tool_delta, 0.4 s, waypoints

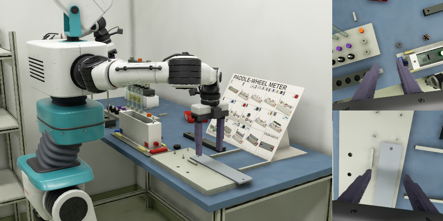R 147 477 1346, 0 100 1, 85 0 52, 78. L -221 300 1832, 30 94 13, 40 0 -92, 44. Base. Camera 550, 0 24 97, 100 1 0

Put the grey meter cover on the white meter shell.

R446501528500499500500 L500500500
